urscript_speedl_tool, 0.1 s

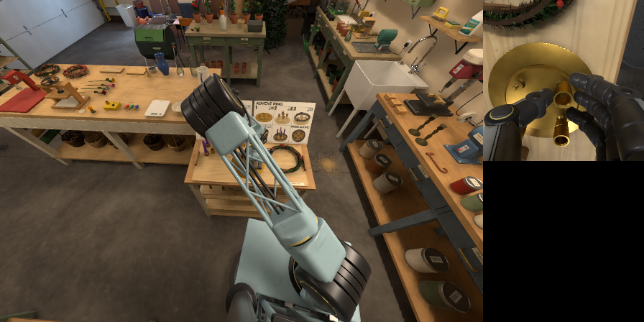R 84 882 579, 0 100 0, -7 0 -100, 28, tips 0 -26 176, 30 16 176, 0 26 179, -30 15 176. Camera 963, 0 83 56, 100 0 0

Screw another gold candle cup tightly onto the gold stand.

speedl(in_tool([0.000, 0.000, 0.000, 0.05, 0.02, -1.73]), a=5)
rq_move(188)
set_thumb([0.000, -0.045, 0.000])
set_index([0.000, 0.059, 0.010])
set_middle([0.000, 0.025, -0.009])
set_ring([0.000, 0.077, 0.010])
